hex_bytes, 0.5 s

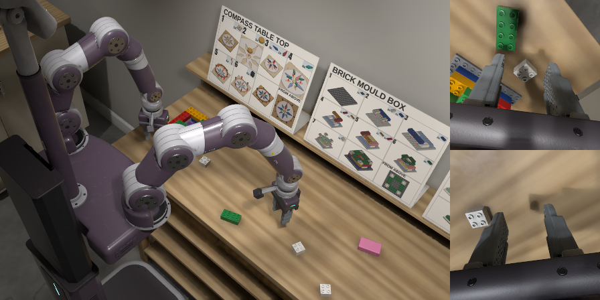R 208 1349 930, -1 100 1, -40 -1 92, 44. L -218 1344 1251, 0 100 1, -98 0 18, 48. Base. Camera 1448, 2 75 66, 100 -2 0

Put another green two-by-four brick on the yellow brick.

6D83A689380A7F36C886D8DC6BAA068028007757BE800800800
